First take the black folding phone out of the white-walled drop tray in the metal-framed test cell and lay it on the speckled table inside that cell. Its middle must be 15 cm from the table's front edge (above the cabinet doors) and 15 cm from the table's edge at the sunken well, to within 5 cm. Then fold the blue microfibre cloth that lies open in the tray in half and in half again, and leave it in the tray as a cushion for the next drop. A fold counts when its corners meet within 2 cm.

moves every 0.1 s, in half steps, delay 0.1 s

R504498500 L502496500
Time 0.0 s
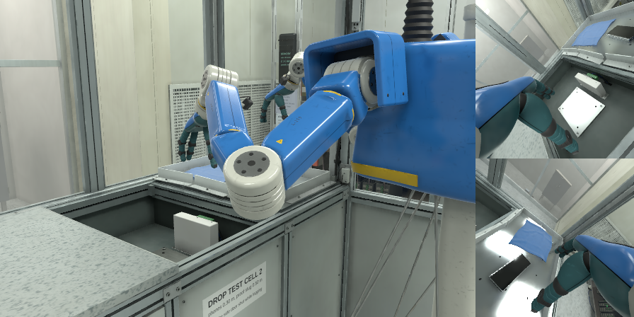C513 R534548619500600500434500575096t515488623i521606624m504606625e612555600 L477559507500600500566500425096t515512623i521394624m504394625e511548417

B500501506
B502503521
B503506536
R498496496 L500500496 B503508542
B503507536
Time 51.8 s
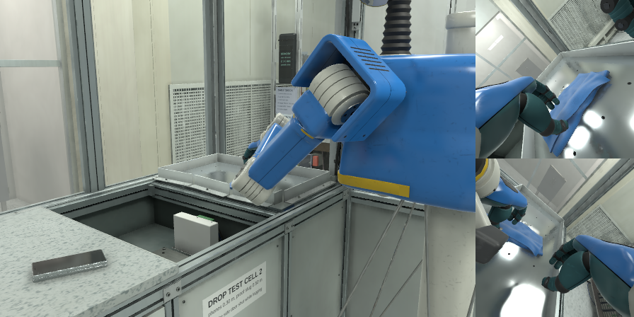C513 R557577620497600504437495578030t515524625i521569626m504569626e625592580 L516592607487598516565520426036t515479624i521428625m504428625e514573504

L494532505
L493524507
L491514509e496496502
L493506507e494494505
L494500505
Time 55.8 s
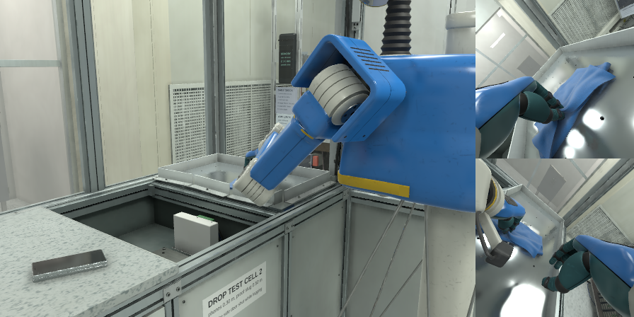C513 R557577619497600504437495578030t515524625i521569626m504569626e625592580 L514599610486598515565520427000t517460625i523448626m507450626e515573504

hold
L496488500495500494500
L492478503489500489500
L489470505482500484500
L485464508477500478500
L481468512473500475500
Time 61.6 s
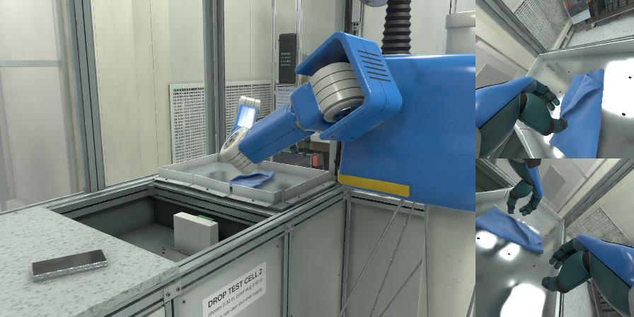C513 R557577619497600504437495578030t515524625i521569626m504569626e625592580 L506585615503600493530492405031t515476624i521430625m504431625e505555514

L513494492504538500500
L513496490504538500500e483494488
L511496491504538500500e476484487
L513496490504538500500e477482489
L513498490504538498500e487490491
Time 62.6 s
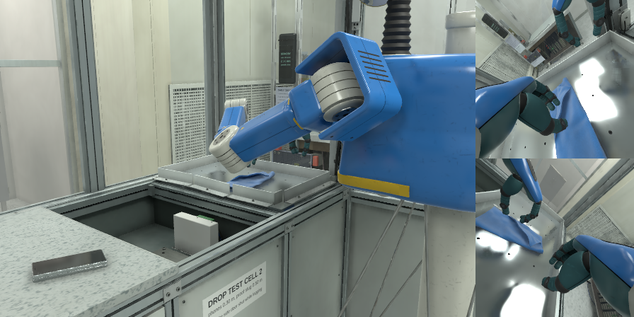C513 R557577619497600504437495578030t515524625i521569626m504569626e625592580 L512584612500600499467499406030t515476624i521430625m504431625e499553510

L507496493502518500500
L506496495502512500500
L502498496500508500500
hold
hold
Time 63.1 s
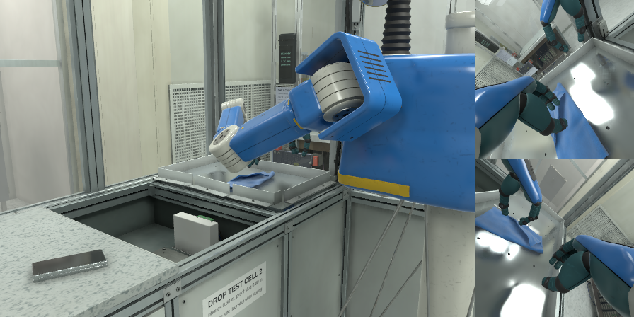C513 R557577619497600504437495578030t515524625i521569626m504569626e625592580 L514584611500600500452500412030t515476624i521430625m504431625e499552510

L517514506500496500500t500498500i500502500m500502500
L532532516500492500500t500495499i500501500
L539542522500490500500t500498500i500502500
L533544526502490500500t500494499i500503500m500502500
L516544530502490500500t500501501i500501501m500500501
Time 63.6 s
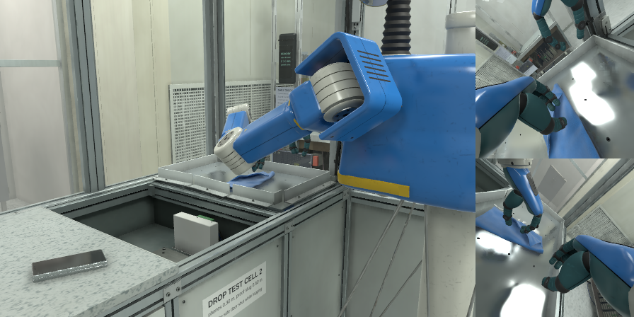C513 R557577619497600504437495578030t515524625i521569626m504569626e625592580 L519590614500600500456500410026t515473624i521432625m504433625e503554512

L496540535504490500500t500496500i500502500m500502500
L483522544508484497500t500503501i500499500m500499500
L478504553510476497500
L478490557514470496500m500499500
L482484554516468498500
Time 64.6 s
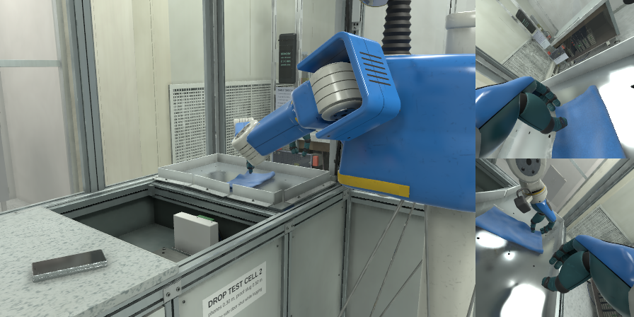C513 R557577620497600504437495578030t515524625i521569626m504569626e625592580 L512594640501598518496518402026t515474625i521432625m504433625e512549525

L496454466494514501500
L502462447490524503500
L505472437488530503500
L508478433486532504500
L509480435486532502500
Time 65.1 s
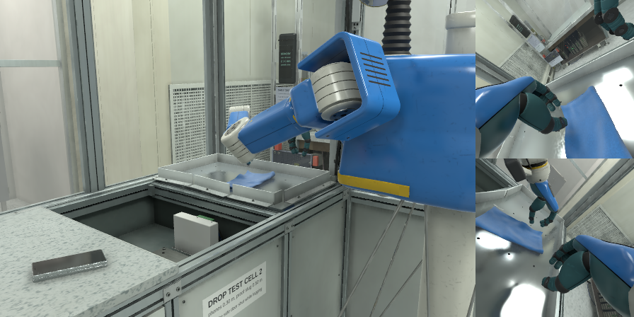C513 R557577619497600504437495578030t515524625i521569626m504569626e625592580 L512585629501599511479511403026t515474625i521432625m504433625e504549518

L509484441486530502500
L506486449488526501500
L505488459490520501500
L505488469494516501500
L504492481
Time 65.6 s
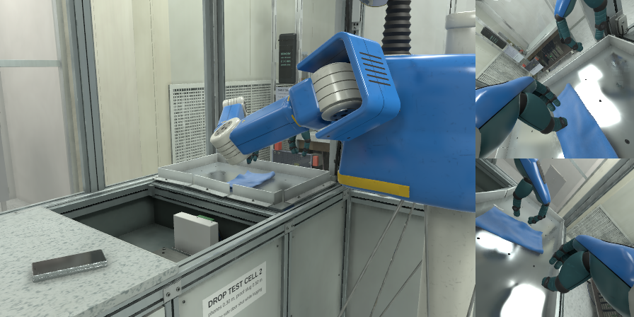C513 R557577619497600504437495578030t515524625i521569626m504569626e625592580 L513582616500600501458501409026t515474625i521432625m504433625e499548513

L501496492498502500500
hold
hold
L498500502498490500500t500505500i500495500m500495500
L495502507496480498500
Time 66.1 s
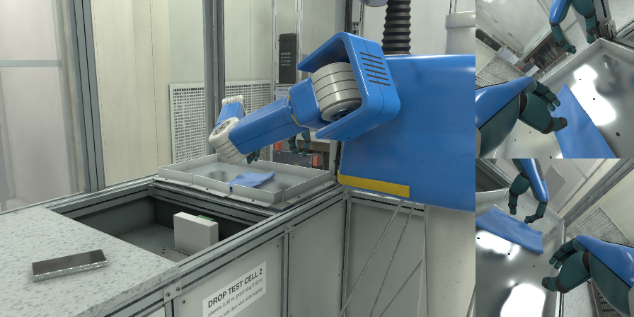C513 R557577620497600504437495578030t515524625i521569626m504569626e625592580 L513582615500600500456500410027t515474625i521432625m504432625e499548513

L491504511494470499500
L487506512492464499500
L487508514492462499500
L487508514492462501500
L487506514492462501500
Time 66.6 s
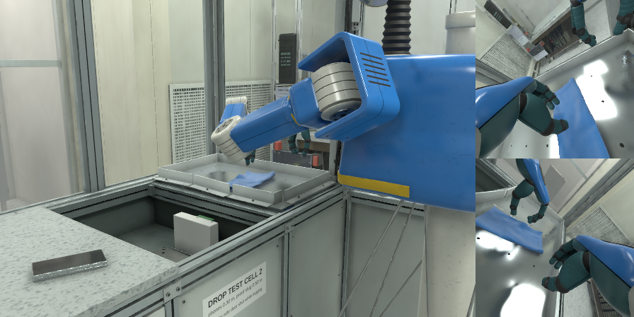C513 R557577619497600504437495578030t515524625i521569626m504569626e625592580 L511584618502600494481495402036t515478625i521428625m504428625e500547516

L487506512490462499500
L487506512492462499500
L487506514492462501500
L487506514492462501500
L487508512492462501500
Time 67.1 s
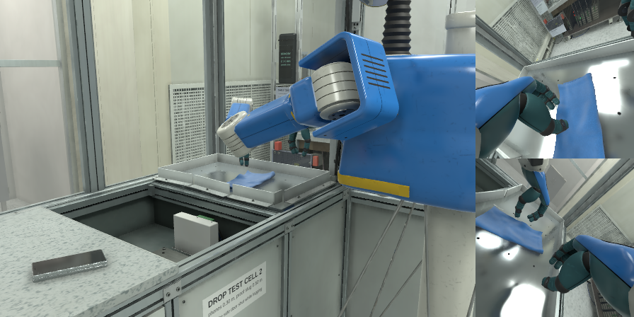C513 R557577619497600504437495578030t515524625i521569626m504569626e625592580 L507587622506599486519485403036t515479625i521427625m504428625e506543523

L487506512492462501500
L487506512492464499500
L489506511492466499500
L489506509494470501500
L493502507494476501500e523470524
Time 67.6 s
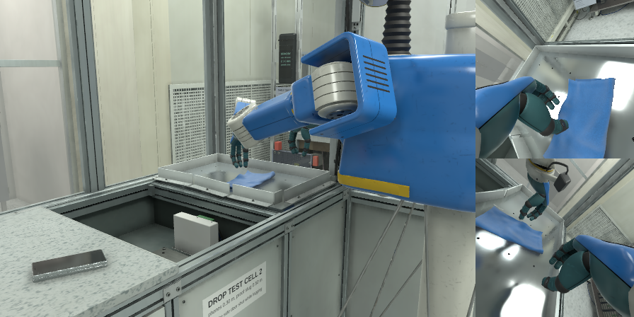C513 R557577619497600504437495578030t515524625i521569626m504569626e625592580 L505589625512598482546478414036t515479625i521427625m504428625e511539529

L494500503496484500500e514474519
L496498500498490500500
hold
hold
hold
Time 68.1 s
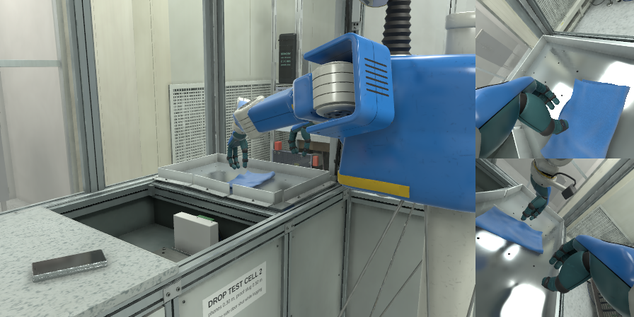C513 R557577620497600504437495578030t515524625i521569626m504569626e624592580 L503590627515597480558475422036t515479625i521427625m504428625e515535533

L502500498509496507500
L504506498515492512500
L504514496520488518500
L504516498522486520500
L508512497522488518500
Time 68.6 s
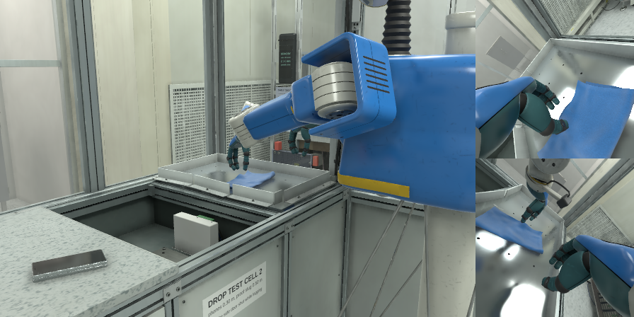C513 R557577619497600504437495578030t515524625i521569626m504569626e624592580 L503593627504600494566493425036t515479625i521427625m504428625e510542527

L506510497518490514500
L504516498511492511500
L502522498507492507500
L504522498505494506500
L502516496504496504500
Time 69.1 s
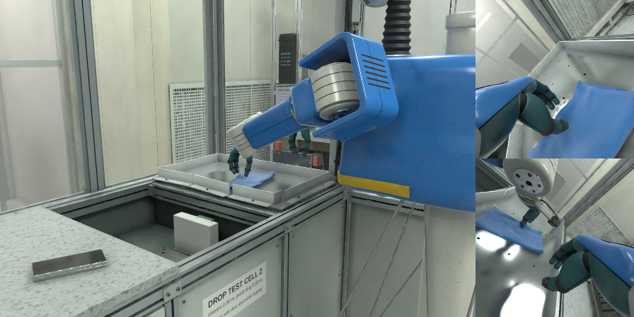C513 R557577619497600504437495578030t515524625i521569626m504569626e624592580 L504598628496600504571506430036t515479625i521427625m504428625e510547525

L502508496
hold
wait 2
Lt500493500i500504500m500505500
hold
Lt500493500i500504500m500505500
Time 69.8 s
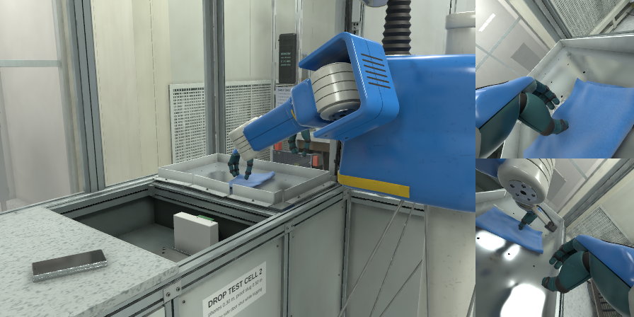C513 R557577620497600504437495578030t515524625i521569626m504569626e624592580 L504600628494600505572508431031t515475625i521430625m504430625e511548524

Lt500494500i500504500m500505500
Lt500495500i500504500m500505500
Lt500495500i500504500m500505500
Lt500495500i500504500m500506500
Lt500495500i500504500m500506500
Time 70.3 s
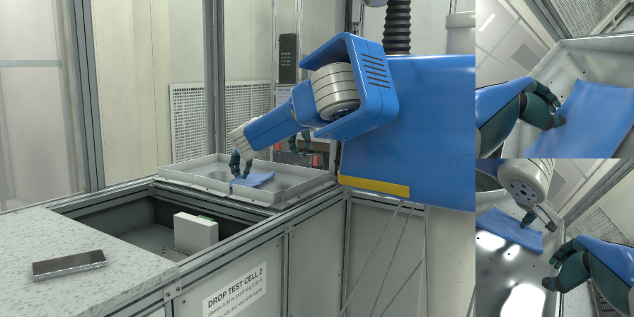C513 R557577619497600504437495578030t515524625i521569626m504569626e624592580 L504600628494600505572508431015t515467625i521436625m504438626e511548524

Lt500495500i500504500m500506500
Lt500495499i500504500m500506499
Lt500494499i500505500m500506499
Li500505500m500505500
Li500505500m500505500
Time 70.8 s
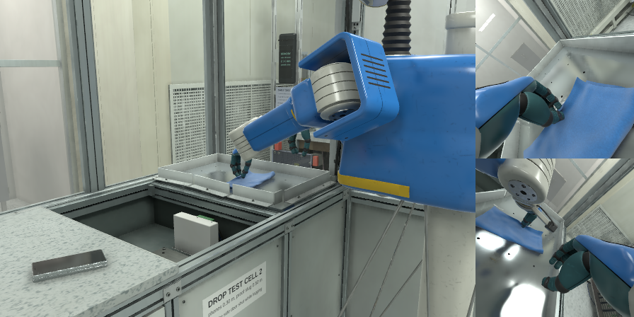C513 R557577619497600504437495578030t515524625i521569626m504569626e624592580 L504600628494600505572508431000t516460624i521442625m504447625e511548524

Lt500495500i500505500m500506500
Li500506500
Lt500498499i500507499
Li500508498
Lt501483494i499511496m501507496
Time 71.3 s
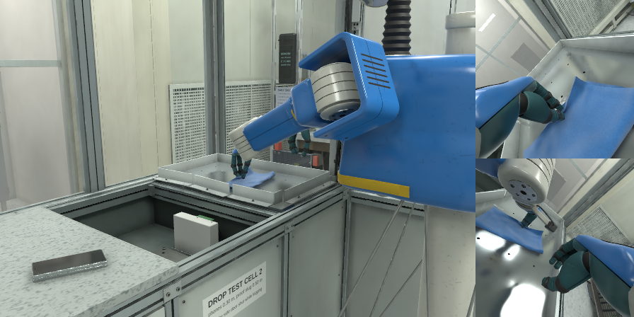C513 R557577619497600504437495578030t515524625i521569626m504569626e624592580 L504600628494600505572508431000t515461626i521447626m504450627e511548524

Lt502470488i498517492m501511494
Lt504461481i497522488m502513492
hold
Lm503512493
hold
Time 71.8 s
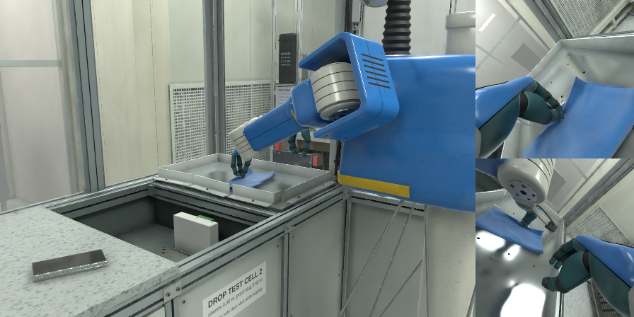C513 R557577619497600504437495578030t515524625i521569626m504569626e624592580 L504600628494600505572508431000t515459625i521448626m502453625e511548524

hold
hold
hold
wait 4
L504486496498498498500
L507474493495498494500
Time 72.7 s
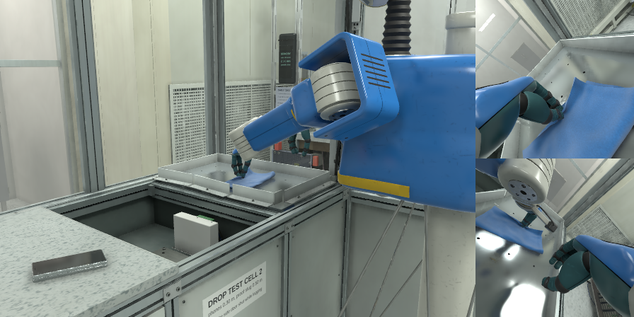C513 R557577619497600504437495578030t515524625i521569626m504569626e624592580 L504600628495600505572507431000t515459625i521448626m505452626e511548524

L515462492493500491500
L519458488491500489500
L522464485491498491500
L525474487491500493500
L525482489493500495500
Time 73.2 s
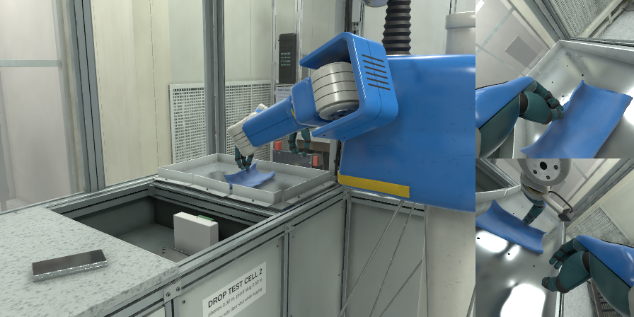C513 R557577619497600504437495578030t515524625i521569626m504569626e624592580 L509591625502600498573497432000t515459625i521448626m505452626e510545526

L519488490495500494500
L509492493e498492502
hold
L500496496
hold
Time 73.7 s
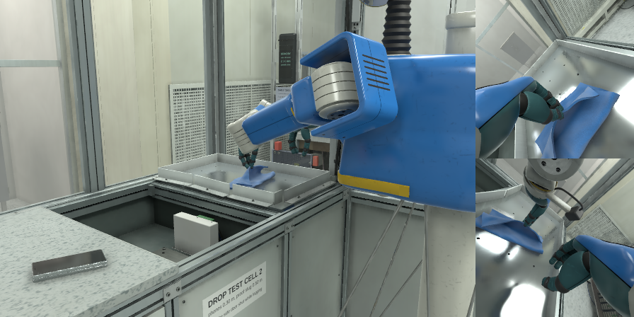C513 R557577619497600504437495578030t515524625i521569626m504569626e625592580 L512590624505600495572493431000t515459625i521448626m505452626e510544526

hold
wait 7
R504510500500496500500 L509484493498508498500
R510526501500492500500 L517470490493516495500
R514540500500488502500 L524458485491524493500
R514544500502486502500 L530456482491530493500
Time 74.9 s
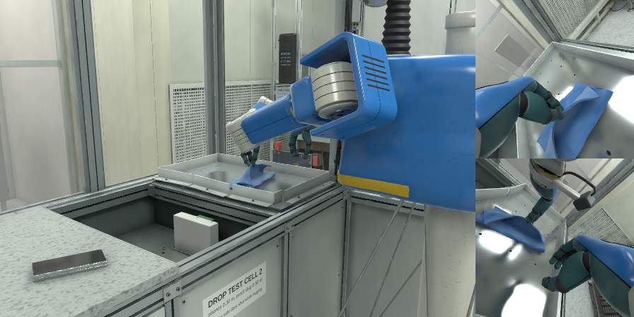C513 R559582620496600504433495574030t515524625i521569626m504569626e630593576 L515585622507599491565488425000t515458625i521448626m505452626e509542526

R514542500502488500500 L538462478491532493500
R512534501500490500500 L543472475491532493500
R508528501500490500500 L545486473491528493500
R506520499 L541498475493522495500
R504510500500496500500 L534514480496514498500
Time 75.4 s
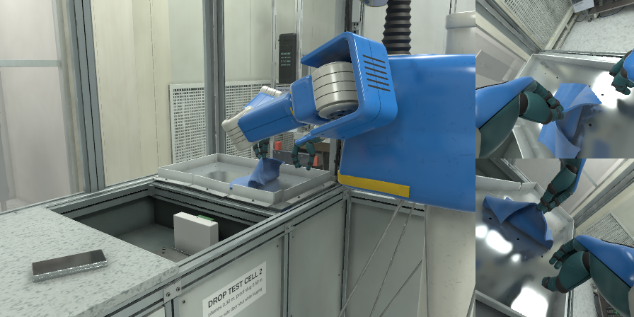C513 R561591621496600504427494568030t515524625i521569626m504569626e639594571 L526580616509598482542480412000t515458625i521448626m505452626e506542524

L520526486498508500500
L511528491
L504522496
hold
L500502498
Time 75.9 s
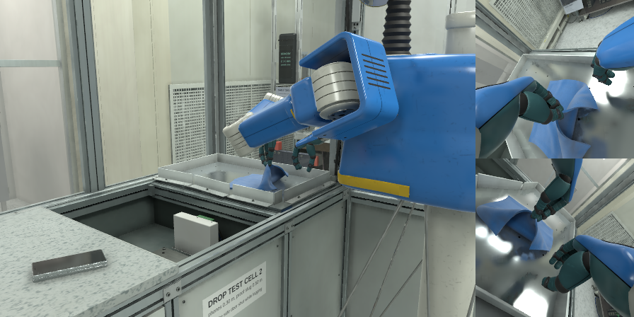C513 R561592621496600504426495567030t515524625i521569626m504569626e639594571 L529586615508598480539479411000t515459625i521448626m505452626e507545523

hold
hold
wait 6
L487494506504494502500
L472494515508486503500
L458496523511480505500
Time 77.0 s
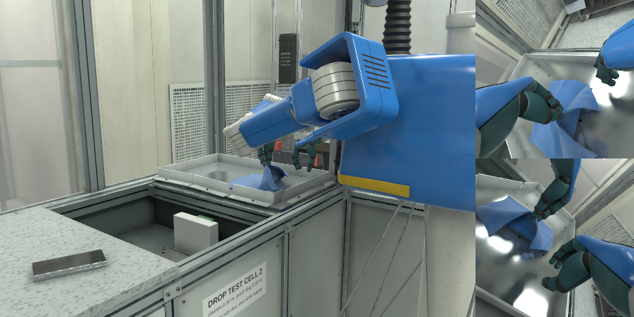C513 R561592621496600504426495567030t515524625i521569626m504569626e639594571 L527586616508598482542481411000t515459625i521448626m505452626e507545523

L453500526511478505500
L451508528513476507500e503492508
L453518528513476509500
L458526523513476511500
L464532518513476511500
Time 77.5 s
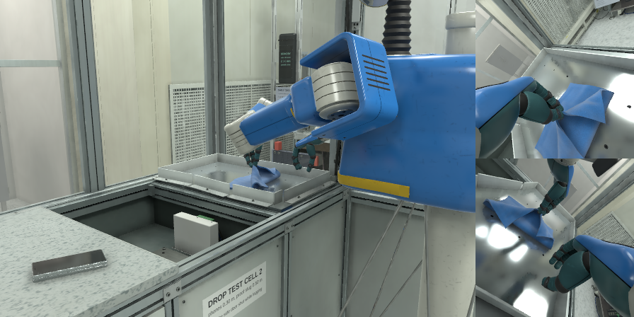C513 R561592621496600504426495567030t515524625i521569626m504569626e639594571 L514590624504600495562493422000t515458625i521448626m505452626e509544525

L473534513511482509500
L481532510509488507500
L489526505507492507500
L490518503507494505500
L496508500
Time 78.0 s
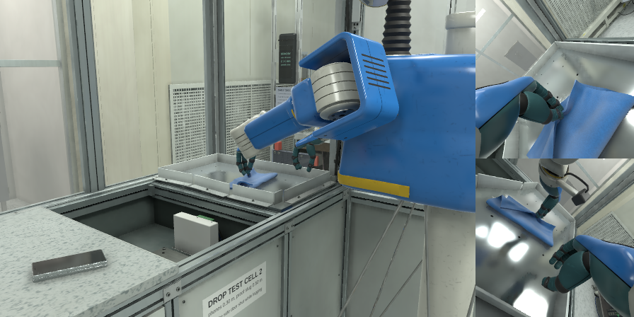C513 R561592621496600504426495567030t515524625i521569626m504569626e639594571 L508598628498600502571503429000t515458625i521448626m505452626e512548526

hold
hold
hold
L500498496
hold
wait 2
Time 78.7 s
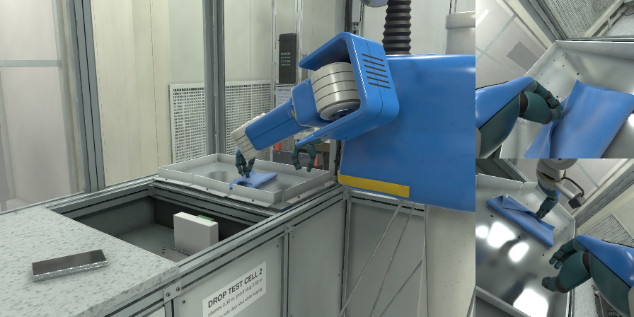C513 R561592621496600504426495567030t515524625i521569626m504569626e639594571 L508599628498600503571503430000t515458625i521448626m505452626e512548525

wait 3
Lt504472486i498518491m500508494
Lt502491495i499502498m500494499
Lt501511500i500488500m501487500
Lt501516500i500483501m501482501
Lt501518501i500485500m501484500
Lt500509500i500494499m500492499
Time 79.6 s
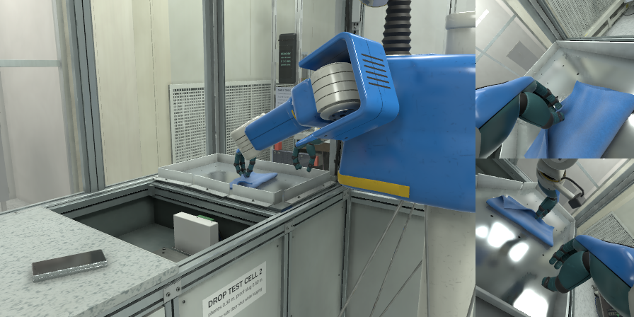C513 R561592621496600504426495567030t515524625i521569626m504569626e639594571 L508599628498600503571504430018t515469624i521435626m504437626e512548525

Lt500502500m500498500
Li500501500m500501500
hold
hold
hold
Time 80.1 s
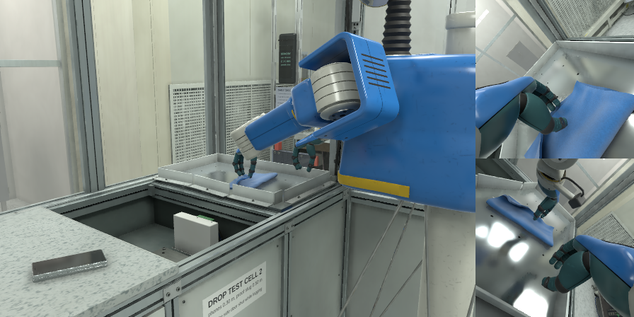C513 R561592621496600504426495567030t515524625i521569626m504569626e639594571 L508599628498600503571504430027t515474624i521432625m504432625e512548525

hold
R500492496500502500500 L500482498498504500500
R496486496500504500500 L500460498498512500500
R493482495500504500500 L501440494498520498500
R495482494500506500500 L502432484496526496500
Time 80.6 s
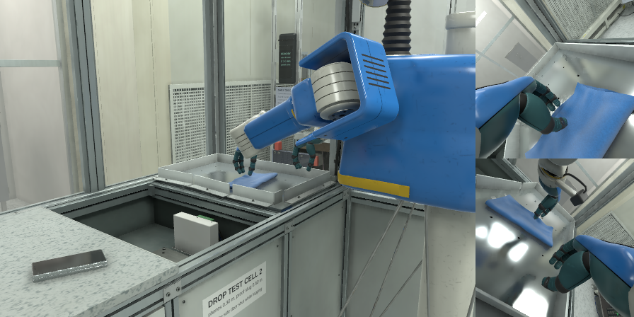C513 R561590621496600503427495569030t515524625i521569626m504569626e638594572 L508594628498600502567503426027t515474624i521432625m504433625e509546525

R495482494 L504442479496532496500
R495482494500504500500 L506466479498536498500e467488478
R496482496502506500500 L506486479500536500500
R494482497502506500500 L505492477500536500500
R493484495500504500500 L507494475500536500500
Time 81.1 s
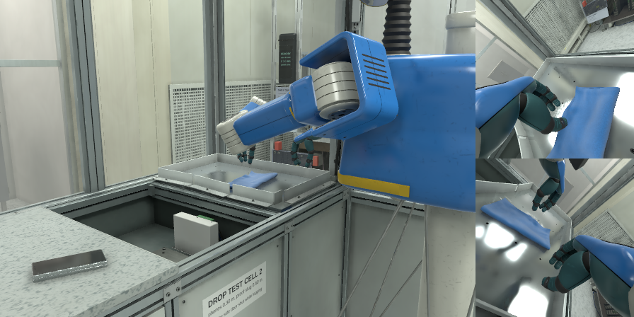C513 R560586620496600504431494572030t515524625i521569626m504569626e634593574 L509584623499600500542500409027t515474624i521432625m504433625e501544518

R496484496500504500500 L507494473500536498500
R498484496500504500500 L509496471500536498500
R496484496500504500500 L509496471500536500500
R496484496500504500500 L507496471500536500500
R498486496500504500500 L507496471500536498500
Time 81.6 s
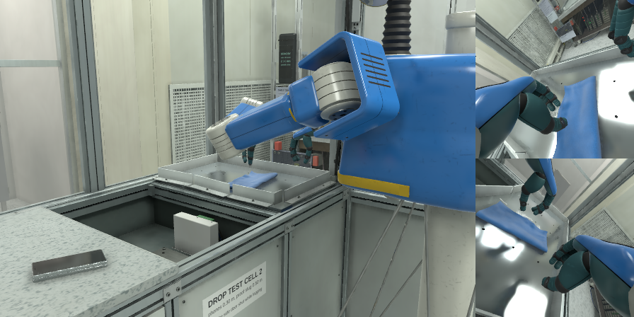C513 R558583620496600504433494574030t515524625i521569626m504569626e630593576 L512584617499600500510500401027t515474624i521432625m504433625e495545511

R498486496500504500500 L507494473500534498500
R498488496500504500500 L507494475500530500500
R498488496 L506496481500524500500
R498490496500502500500 L504496485500520500500
R498490496 L503496488500514500500
